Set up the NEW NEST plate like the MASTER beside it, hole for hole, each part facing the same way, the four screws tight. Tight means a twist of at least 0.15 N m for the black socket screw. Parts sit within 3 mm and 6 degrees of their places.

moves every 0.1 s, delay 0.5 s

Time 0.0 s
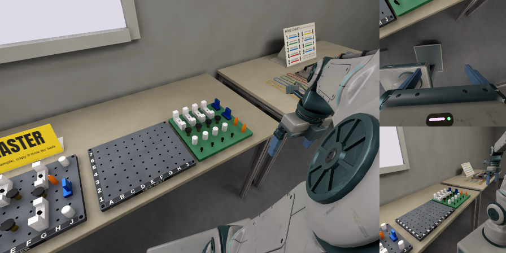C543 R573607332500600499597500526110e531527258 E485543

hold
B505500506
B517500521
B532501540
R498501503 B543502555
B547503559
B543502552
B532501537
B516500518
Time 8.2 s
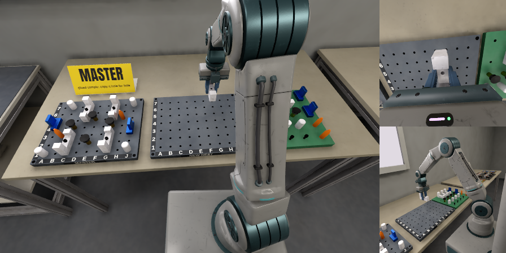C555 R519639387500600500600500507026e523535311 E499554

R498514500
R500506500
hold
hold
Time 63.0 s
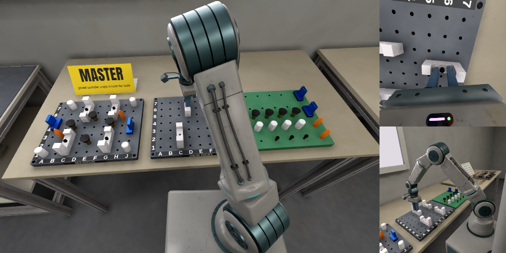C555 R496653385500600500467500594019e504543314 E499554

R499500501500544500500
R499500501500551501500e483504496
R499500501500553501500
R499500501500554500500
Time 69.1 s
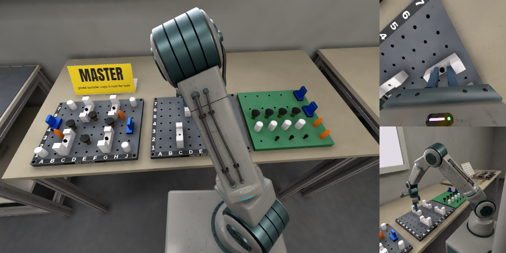C555 R497654385500600500522500598019e500544313 E499554

R500500502500501500500
R500500501500520500500
R500500501500534500500
R500500501500545500500
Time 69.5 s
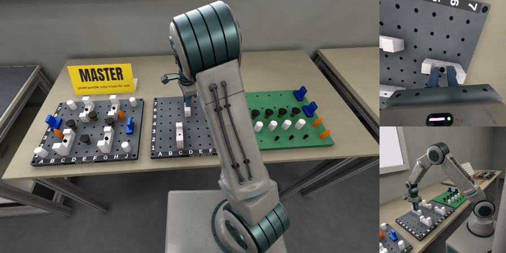C555 R496654385500600500460500592019e505543315 E499554

R500500501500551500500e483505495
R500500501500553500500
R500500501500554500500
R500500501500554500500e481507495
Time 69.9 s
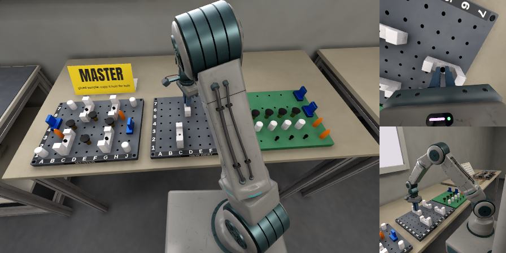C555 R497654385500600500458500591011e505542315 E499554

R500500501500554500500
R500500501500554500500
R500500501500554500500e480510496
R500500501500554501500
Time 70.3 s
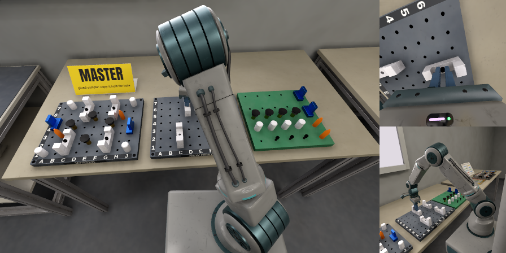C555 R497654385500600500525500597010e499544313 E499554

R500500501500554500500
R500500501500554500500e480513496
R500500501500554500500
R500500501500554500500
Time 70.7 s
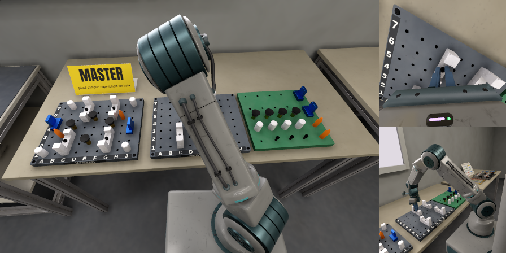C555 R497654385500600500586500551010e492547311 E499554

R500500501500554500500e480515497
R500500501500554500500
R500500501500553500500
R500500501500553500500e482517498
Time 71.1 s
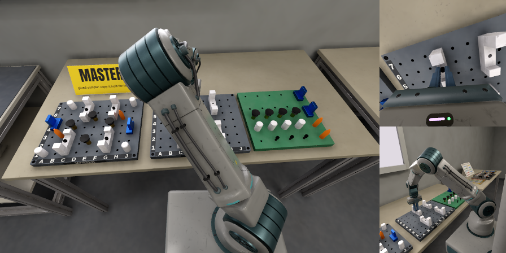C555 R497653385500600500594500467010e482552309 E499554

R500500501500553500500
R500500501500554500500
R500500501500554500500e485519498
R500500501500553500500
